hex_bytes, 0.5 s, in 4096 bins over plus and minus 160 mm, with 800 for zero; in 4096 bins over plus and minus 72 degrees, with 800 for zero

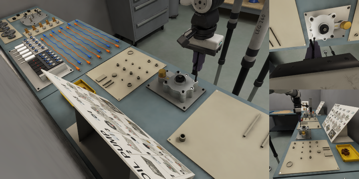R 171 404 486, 0 100 -3, -75 2 66, 4. Base. Camera 527, -9 71 70, 99 13 0

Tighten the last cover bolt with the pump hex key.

7FE8018007FD8038B3FFF800800800
